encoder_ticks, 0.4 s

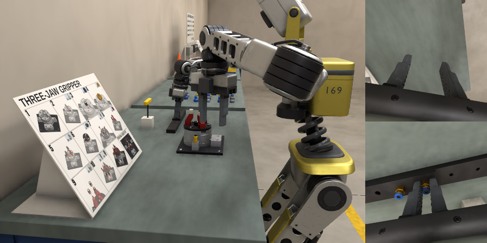R joints 89 63 -94 104 -97 79 -138, 462 -305 898, 14 0 -99, 1 100 0, 14. L joints 122 76 -99 136 -68 99 -59, 280 264 1029, 0 0 -100, -86 51 0, 50. Torso joints 382. Base. Camera 242 1135 1257, 13 -96 -26, -99 -13 0
3057,2764,977,3229,942,2947,481,14,3442,2908,921,3599,1273,3179,1381,50,382,0,0,2048

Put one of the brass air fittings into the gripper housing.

3069,2765,985,3235,951,2964,483,0,3442,2909,921,3599,1273,3180,1381,50,382,0,0,2048
